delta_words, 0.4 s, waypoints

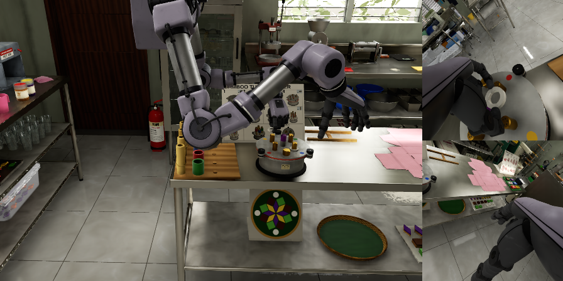R 337 392 905, 0 100 0, 84 0 55, 96, tips 15 -12 123, 26 105 124, 5 106 125, -16 106 122, -40 102 103. L 272 639 1456, 0 100 0, -15 0 99, 20, tips 15 -22 108, 23 -70 109, 5 -44 67, -12 -41 60, -27 -39 55. Base. Camera 806, 0 43 90, 100 0 0

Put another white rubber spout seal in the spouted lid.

R right 0 tipaway 0t500500500i500500500m500500500r500500500 L right 78 down 7 away 26 tipaway 0 close 4t501498500i500503499m500500499r500499499l500500500 B500500500
